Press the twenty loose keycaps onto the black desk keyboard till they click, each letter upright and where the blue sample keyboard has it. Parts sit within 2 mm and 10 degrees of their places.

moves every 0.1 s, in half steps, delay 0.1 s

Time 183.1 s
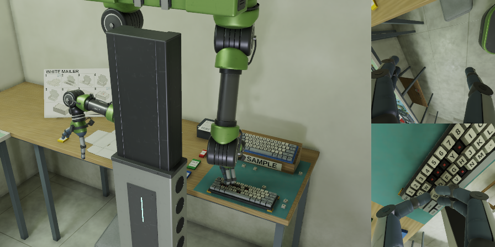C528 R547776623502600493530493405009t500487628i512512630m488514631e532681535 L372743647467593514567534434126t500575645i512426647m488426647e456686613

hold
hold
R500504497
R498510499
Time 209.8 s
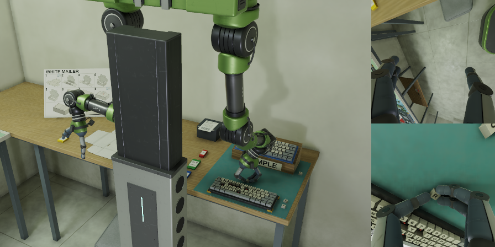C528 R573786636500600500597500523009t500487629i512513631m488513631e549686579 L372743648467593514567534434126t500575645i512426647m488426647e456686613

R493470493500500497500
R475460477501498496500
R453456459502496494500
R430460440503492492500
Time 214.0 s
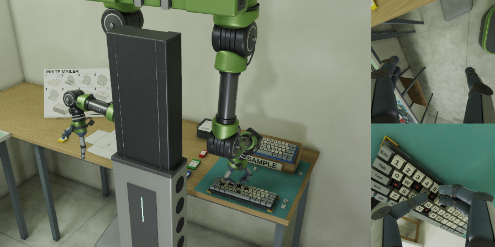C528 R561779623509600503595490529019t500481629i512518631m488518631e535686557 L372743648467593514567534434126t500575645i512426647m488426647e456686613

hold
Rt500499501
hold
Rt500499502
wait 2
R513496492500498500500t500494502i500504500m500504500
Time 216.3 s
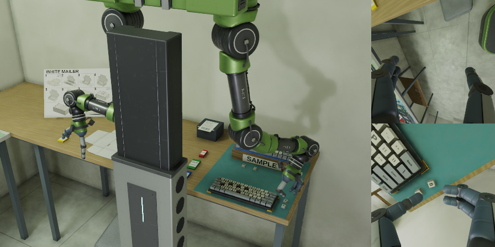C528 R612776599500600500584500554035t500473629i512525631m488525631e556686575 L372743648467593514567534434126t500575645i512426647m488426647e456686613

hold
R497514500t500501500i500499500m500499500
R493528503t500503499i500497499m500497499
R489540505t500501500i500499500m500499500
R488542503t500503499i500498499m500498499
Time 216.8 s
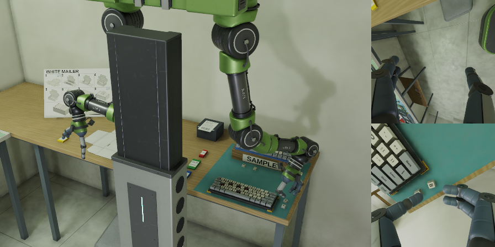C528 R612778599500600500584500554033t500474629i512524631m488525631e556686575 L372743648467593514567534434126t500575645i512426647m488426647e456686613

R492538501t500502500i500498500m500498500
R494530501500500500500
R498518499t500503499i500497499m500497499
R498508499t500501500i500499500m500499500
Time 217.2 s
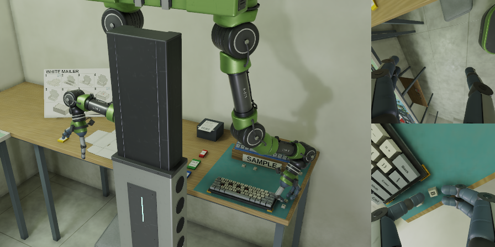C528 R611785600500600500584500554028t500477629i512522630m488522630e559685577 L372743648467593514567534434126t500575645i512426647m488426647e456686613

Rt500500501
Rt500503501i500497501m500497501
Rt500504501i500496501m500496501
Rt500505500i500495500m500495500
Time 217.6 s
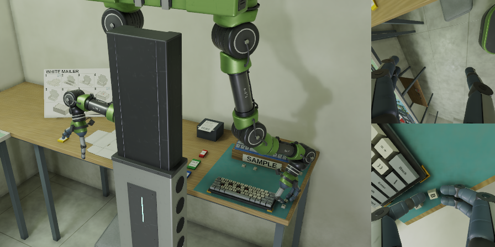C528 R611786600500600500584500554024t500479629i512520631m488520631e560685577 L372743648467593514567534434126t500575645i512426647m488426647e456686613

Rt500505500i500495500m500495500
Rt500505500i500495500m500495500
Rt500505500i500495500m500495500
Rt500505500i500495500m500495500
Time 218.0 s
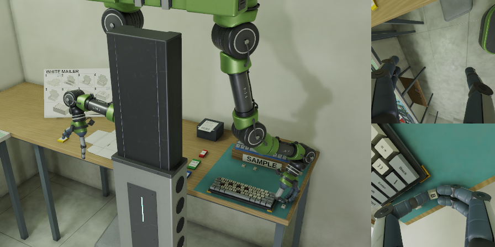C528 R611786600500600500584500554012t500485629i512514631m488514631e560685577 L372743648467593514567534434126t500575645i512426647m488426647e456686613

Rt500505500i500495500m500495500
Rt500499500i500500499m500495500
Ri500500499m500495499
Rt500499499m500494499
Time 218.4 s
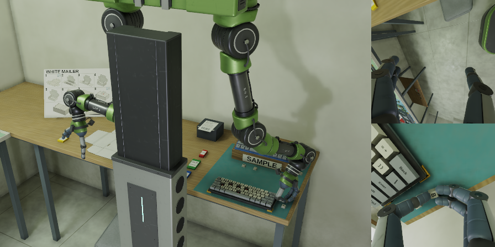C528 R611786600500600500584500554008t500486630i512513631m488510631e560685577 L372743648467593514567534434126t500575645i512426647m488426647e456686613

Rt500502499i500499499m500499499
Rt500504498i500497499m500499499
hold
Rt500503499
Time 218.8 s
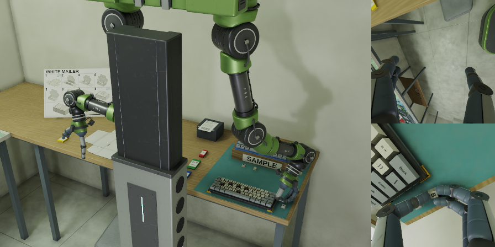C528 R611786600500600500584500554006t500487629i512513631m488507630e560685577 L372743648467593514567534434126t500575645i512426647m488426647e456686613

R500500500
R502500504
R507498510500502500500
R513498519
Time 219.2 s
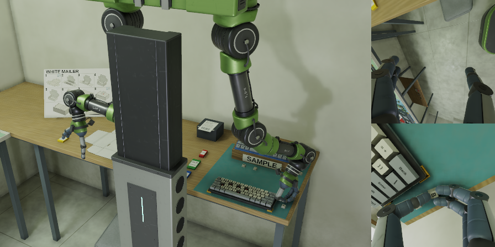C528 R611786600500600500584500554006t500487629i512513631m488507630e560685577 L372743648467593514567534434126t500575645i512426647m488426647e456686613

R517498527
R521500530
R519500528
R516498522
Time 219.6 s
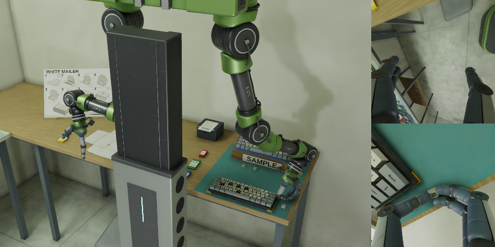C528 R614786604500600500585500553005t500488629i512513631m488507630e564684580 L372743648467593514567534434126t500575645i512426647m488426647e456686613

R509500514
hold
Rt500501500i500498499
R500502500t500501500i500501500
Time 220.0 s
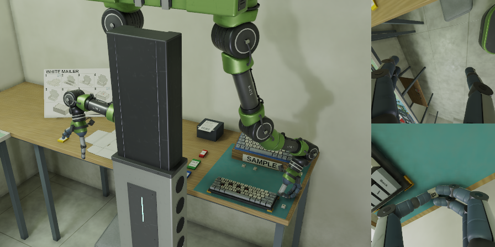C528 R615786607500600500585500553005t500488629i512513631m488507630e567682582 L372743648467593514567534434126t500575645i512426647m488426647e456686613

Rt500498500i500502500m500502500
Rt500497500i500503500m500503500
Rt500496500i500504500m500505500
Rt500492500i500508500m500512501
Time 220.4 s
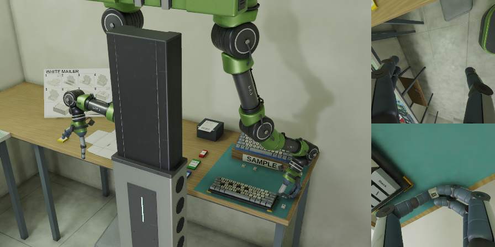C528 R615786607500600500585500553009t500486629i512515631m488509630e567682582 L372743648467593514567534434126t500575645i512426647m488426647e456686613

Rt500492500m500512501
hold
Ri500502500
hold
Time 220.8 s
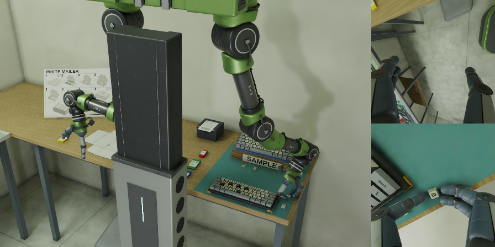C528 R615786607500600500585500553027t500478629i512522631m488521631e568682582 L372743648467593514567534434126t500575645i512426647m488426647e456686613

R498492499t500497500i500503500m500504500
R498482499t500497500
R498466499
R497454498
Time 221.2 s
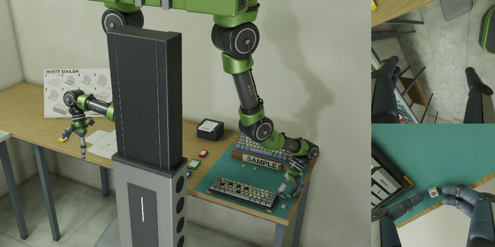C528 R616784607500600500585500553032t500475629i512524631m488524631e567682582 L372743648467593514567534434126t500575645i512426647m488426647e456686613

R500450497
R500458497
R500470497
R498484499
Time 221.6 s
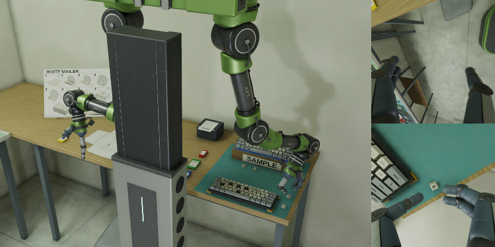C528 R615777607500600500585500553034t500474629i512525631m488525631e562684579 L372743648467593514567534434126t500575645i512426647m488426647e456686613

hold
hold
hold
R498498499500488500500
R500498497500474500500
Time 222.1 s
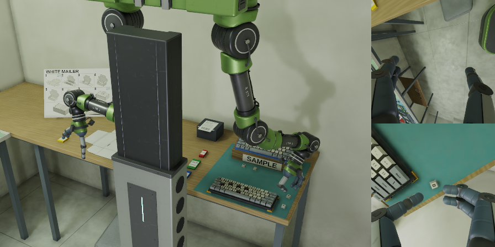C528 R615776607500600500585500553034t500474629i512525631m488525631e561684579 L372743648467593514567534434126t500575645i512426647m488426647e456686613

R500498497500450500500
R500500497500426500500
R498500499500404500500
R498498499500390500500
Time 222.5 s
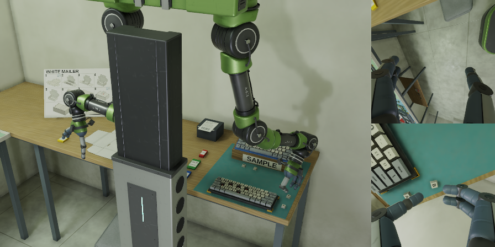C528 R615776607500600500570500571034t500474629i512525631m488525631e560684579 L372743648467593514567534434126t500575645i512426647m488426647e456686613

R498498499498388499500
R498500496498396499500
R498502496498418499500
R498502496500442500500
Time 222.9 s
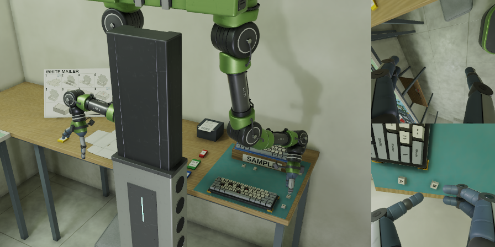C528 R616776607500600500518500598034t500474629i512525631m488525631e555685578 L372743648467593514567534434126t500575645i512426647m488426647e456686613

R500502497501466498500
hold
hold
R500498500
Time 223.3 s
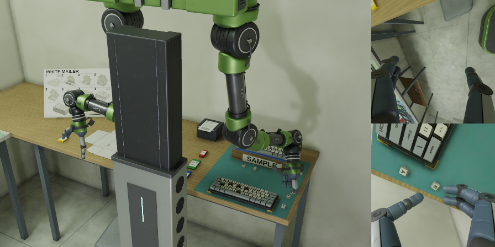C528 R615777606500600500492500600034t500474629i512525631m488525631e551686576 L372743648467593514567534434126t500575645i512426647m488426647e456686613

hold
R500498500500500500500
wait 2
R498514499t500503500i500497500m500497500
R498528499500502500500t500502499i500498499m500498499
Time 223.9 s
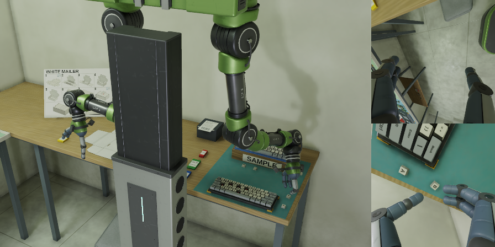C528 R616776607500600500491500600034t500474629i512525631m488525631e551686576 L372743648467593514567534434126t500575645i512426647m488426647e456686613

R498540499t500503500i500496500m500496500
R500544500500504500500i500499499m500499499
R498540499t500503499i500497499m500498499
R498532499t500501500i500499500m500499500
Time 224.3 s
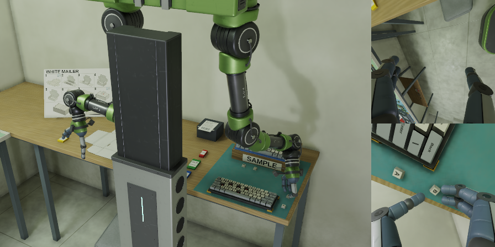C528 R615783607500600500492500600027t500477629i512522631m488522630e554686578 L372743648467593514567534434126t500575645i512426647m488426647e456686613

Rt500502499i500498500m500498500
Rt500502501i500498501m500498501
Rt500501500i500499500m500499500
Rt500502501i500497500m500497500
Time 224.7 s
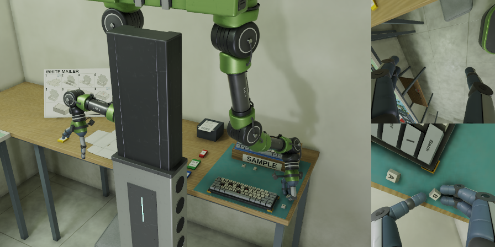C528 R615786607500600500493500600023t500480629i512520631m488520631e556685579 L372743648467593514567534434126t500575645i512426647m488426647e456686613

Rt500505500i500495500m500495500
hold
Rt500505500i500495500m500495500
Rt500505500i500495500m500495500
R500500497t500505500i500495500m500495500
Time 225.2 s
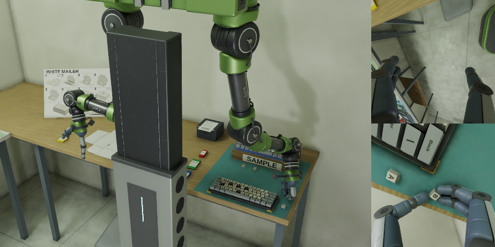C528 R615786607500600500493500600014t500484629i512515631m488515630e556685579 L372743648467593514567534434126t500575645i512426647m488426647e456686613

Rt500501500i500499500m500499500
Rt500502499i500498499m500499499
Rt500504497i500497498m500497498
hold
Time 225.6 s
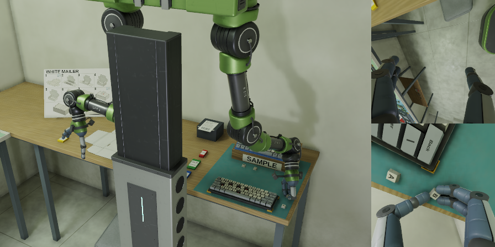C528 R615786607500600500493500600011t500486630i512514631m488514631e556685579 L372743648467593514567534434126t500575645i512426647m488426647e456686613

Ri500497498
Rt500503498
hold
R498498499
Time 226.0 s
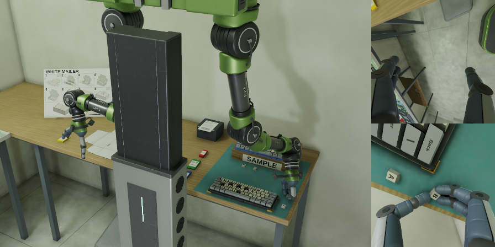C528 R615786607500600500493500600010t500487629i512514631m488514631e556685579 L372743648467593514567534434126t500575645i512426647m488426647e456686613

R501494498
R498486499502498501500
R493472500
R473462500502496501500
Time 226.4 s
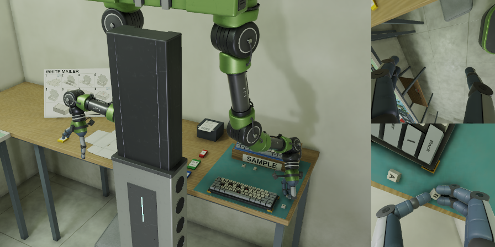C528 R616785607500600500493500600009t500487628i512513631m488514631e556685579 L372743648467593514567534434126t500575645i512426647m488426647e456686613

R440454501502492501500
R402456503503488500500
R363464505504484501500
R337476503507482500500
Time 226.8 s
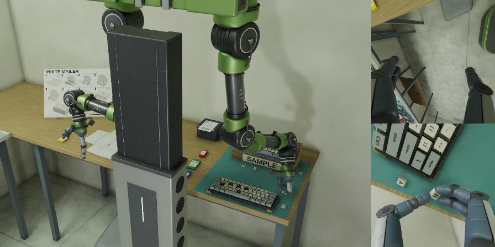C528 R608779607500600501489499599009t500487628i512513631m488514631e547687573 L372743648467593514567534434126t500575645i512426647m488426647e456686613

R326488502506480502500t500501500
R326494502508480503500
R334498504508480503500
R358500501508484503500
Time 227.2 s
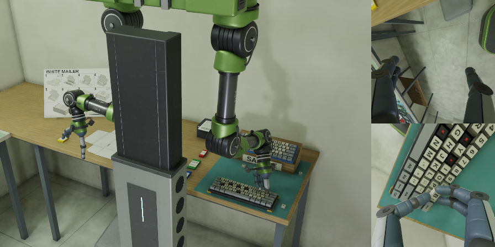C528 R581776609500600504479496598009t500487628i512513631m488513631e534686558 L372743648467593514567534434126t500575645i512426647m488426647e456686613

R391500500505488504500
R430500498502492504500
hold
R484500501
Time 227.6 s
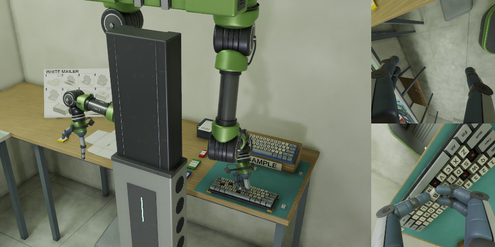C528 R562776609499600506471494596009t500487629i512513631m488513631e534685547 L372743648467593514567534434126t500575645i512426647m488426647e456686613

hold
R498500499502500501500
hold
hold
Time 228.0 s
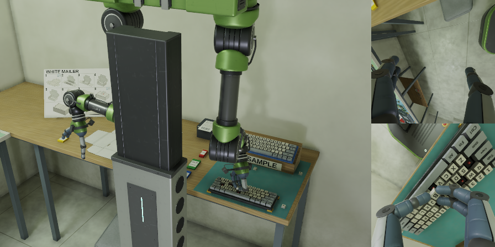C528 R560776609498600506470493595009t500487629i512513631m488513631e535684546 L372743648467593514567534434126t500575645i512426647m488426647e456686613

hold
R500506500
R500510500i500497498m500496498
R500514503
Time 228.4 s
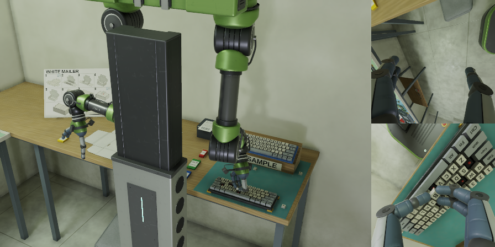C528 R560776609498600507471493595009t500487629i512513631m488513631e535684546 L372743648467593514567534434126t500575645i512426647m488426647e456686613

R500516503
R500514500
R500512500t500501500m500498498
Ri500499500m500499500
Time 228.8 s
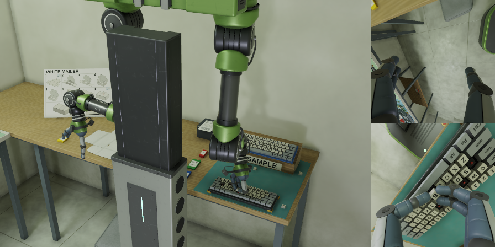C528 R560779609498600507471493595009t500487629i512513630m488513631e535685547 L372743648467593514567534434126t500575645i512426647m488426647e456686613

Rt500499500i500501500m500501500
Rt500498500i500503500m500502500
Rt500496500i500504500m500504500
Rt500496500i500504500m500504500
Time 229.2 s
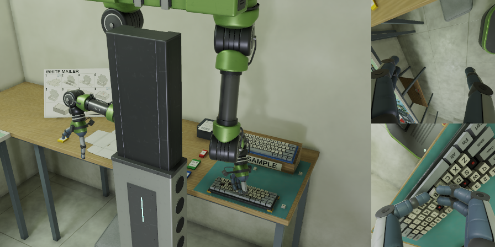C528 R560779609498600507471493595012t500485629i512514630m488514631e535685548 L372743648467593514567534434126t500575645i512426647m488426647e456686613

hold
Rt500498500
hold
R500494497
R500488497
hold
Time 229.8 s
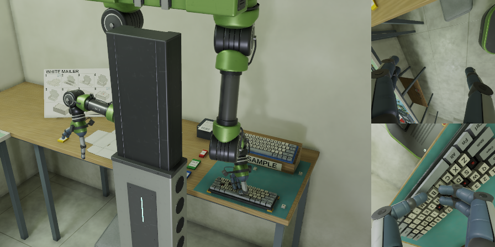C528 R560779609498600507471493595019t500481629i512518631m488518631e535685548 L372743648467593514567534434126t500575645i512426647m488426647e456686613

hold
hold
hold
R499498509501500498500
R494498518503500500500
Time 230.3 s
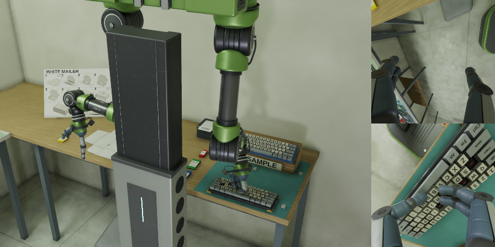C528 R560778609498600507471493595019t500481629i512518631m488518631e535685547 L372743648467593514567534434126t500575645i512426647m488426647e456686613

R493500527504500501500
R493502527
R494506518
R497510508502500501500
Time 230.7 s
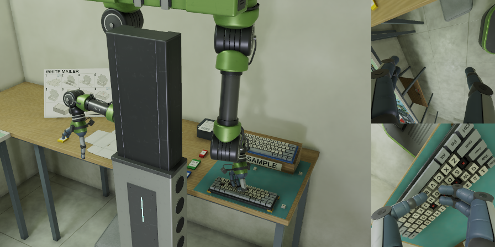C528 R559778613498600509471491595019t500481629i512518631m488518631e536685549 L372743648467593514567534434126t500575645i512426647m488426647e456686613

R499512502
R500510500
hold
Rt500499501
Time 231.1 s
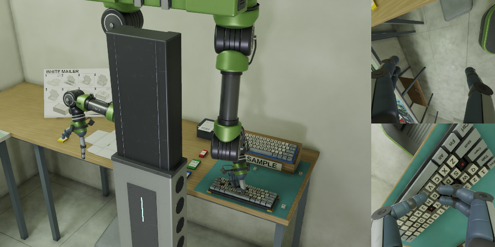C528 R558779614497600509471491595019t500482629i512518631m488518631e536685550 L372743648467593514567534434126t500575645i512426647m488426647e456686613

hold
hold
R504494515500496500500t500494502i500504500m500504500
R509488531500490500500t500493502
R519482566498480499500t500489502i500507500m500507500
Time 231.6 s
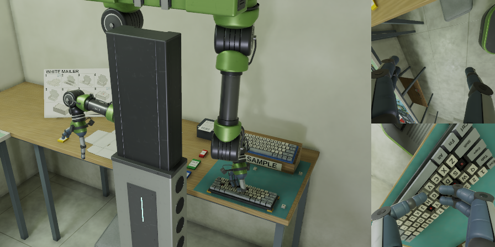C528 R559779615497600509470491595023t500479629i512519631m488519631e537685550 L372743648467593514567534434126t500575645i512426647m488426647e456686613

R525480595497470498500t500495500
R533484628495460496500t500498499
R538490646492456497500t500501499
R541496655494452495500
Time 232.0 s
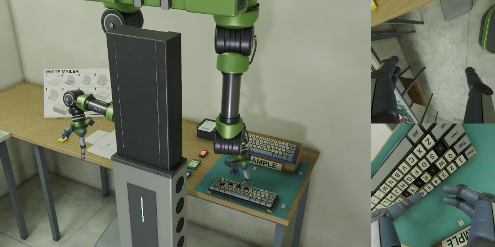C528 R563777630497600507454493588035t500473630i512525631m488525631e539687562 L372743648467593514567534434126t500575645i512426647m488426647e456686613

R541496658494452495500t500501500
R538498649494454495500
R536496635496458495500
R527496603498466496500
